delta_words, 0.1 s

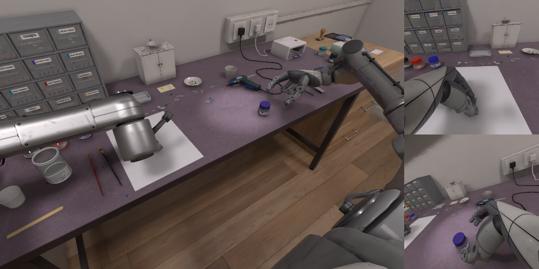R 277 410 658, -73 57 -37, -46 0 89, 69, tips 12 8 133, 25 94 136, 7 94 135, -11 43 71. L -151 475 468, 30 87 39, 79 0 -61, 0, tips 18 -43 123, 19 -59 124, 7 -47 80, -11 -43 71. Camera 1229, 0 68 73, 100 0 0

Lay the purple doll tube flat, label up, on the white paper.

R right 0 close 1t500500500i500501500m500500500r500500499 L right 1 down 1 tipaway 0t500497499i500503499m500500498r500500497
